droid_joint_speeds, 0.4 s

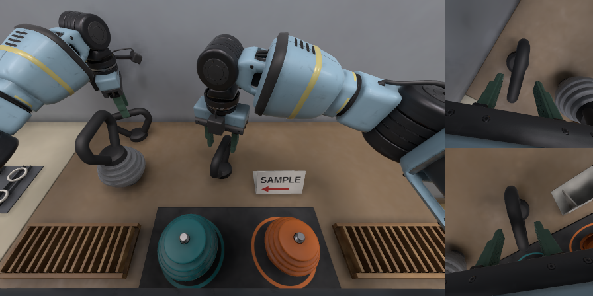R joints 118 11 -81 86 87 -98 95, 511 2 907, 0 0 -100, -34 -94 0, 52. L joints 111 30 -62 57 69 -105 -45, 660 306 910, -1 1 -100, -92 -39 0, 52. Torso joints 355. Base. Head 0 50. Camera 209 0 1251, 64 0 -77, 0 -100 0

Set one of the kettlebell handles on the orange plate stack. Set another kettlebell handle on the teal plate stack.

[-0.11, 0.01, -0.05, 0.00, -0.10, 0.10, -0.01, 0.53, -0.11, -0.01, -0.01, -0.03, -0.05, 0.13, -0.02, 0.53, 0.000, 0.000, 0.000, 0.000, 0.00, 0.00]
